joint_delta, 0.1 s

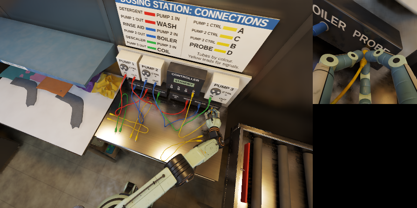R joints 33 65 57 -69 -50 144, 763 -312 969, 95 22 -23, 22 -98 -5, 5, tips 0 -11 145, 8 4 144, -10 7 145. Torso joints 280. Base. Camera 199 -141 1909, 44 20 -88, 38 -93 -2

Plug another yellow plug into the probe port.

R495514470492510517526t500529479i469482471m534478467 B500500500
